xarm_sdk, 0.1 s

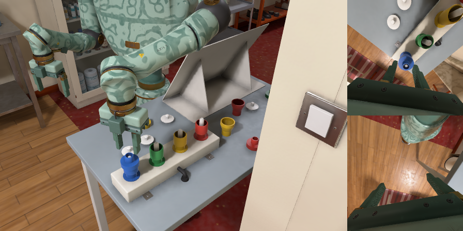R 332 -250 84, 0 0 -100, 0 100 0, 110. L 571 194 145, 0 1 -100, 3 100 1, 41. Base. Camera 1072 511 675, -75 -28 -60, -35 94 -1
right.set_servo_cartesian([332.4, -249.8, 83.6, 180.0, 0.0, 180.0])
right.set_gripper_position(850)
left.set_servo_cartesian([571.0, 193.8, 145.1, 179.7, 0.1, 178.3])
left.set_gripper_position(313)
base.move(0.0, 0.0, 0.0)

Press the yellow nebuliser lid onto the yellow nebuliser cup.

right.set_servo_cartesian([331.9, -249.7, 83.5, 180.0, 0.0, 180.0])
left.set_servo_cartesian([528.8, 180.5, 154.9, 179.7, -0.1, 178.3])
